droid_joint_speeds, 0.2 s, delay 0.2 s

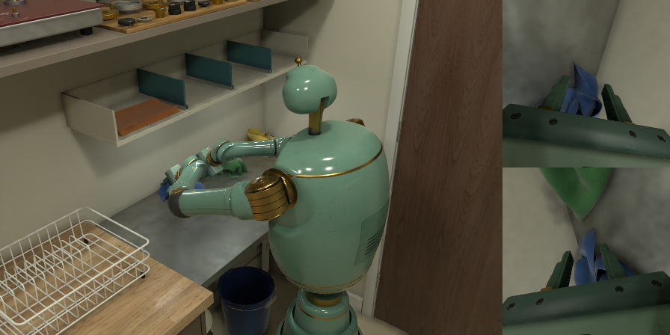R joints 66 22 -66 75 43 -72 -15, 693 -140 911, 72 1 -69, -69 0 -72, 45. L joints 76 11 -84 69 48 -75 2, 680 42 915, 72 0 -70, 70 0 72, 54. Torso joints 330. Base. Camera -601 1160 1919, 54 -69 -48, -79 -61 -1

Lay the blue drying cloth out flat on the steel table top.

[-0.02, -0.04, -0.02, -0.16, -0.06, 0.16, -0.07, 0.60, -0.01, -0.07, 0.01, -0.24, 0.11, 0.13, -0.20, 0.46, 0.000, 0.000, 0.000, 0.00]
